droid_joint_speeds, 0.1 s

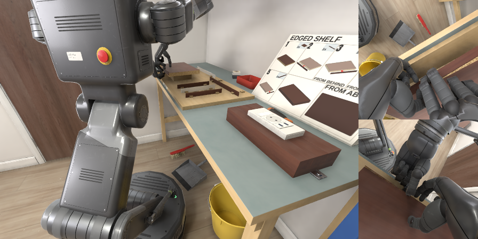R joints 108 13 -120 71 -49 67 105, 509 -52 937, 16 -30 -94, -46 82 -34, 42, tips 15 18 124, 24 76 125, 6 76 125, -10 40 66, -21 39 60. L joints 79 27 -95 113 42 -55 -133, 475 -62 918, 63 -75 -20, 8 -19 98, 8, tips 19 -30 106, 18 -62 109, 6 -45 63, -10 -43 56, -22 -41 51. Torso joints 287. Base. Camera -518 -374 1147, 85 20 -49, 21 -98 -3

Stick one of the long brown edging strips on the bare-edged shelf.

[0.00, 0.00, 0.00, 0.00, 0.00, 0.00, 0.00, 0.56, 0.000, 0.000, 0.000, 0.000, 0.000, 0.000, 0.000, 0.000, 0.000, 0.000, 0.000, 0.000, 0.000, 0.000, 0.000, 0.00, 0.00, 0.00, 0.00, 0.00, 0.00, 0.00, 1.00, 0.000, 0.000, 0.000, 0.000, 0.000, 0.000, 0.000, 0.000, 0.000, 0.000, 0.000, 0.000, 0.000, 0.000, 0.000, 0.000, 0.000, 0.000, 0.00]
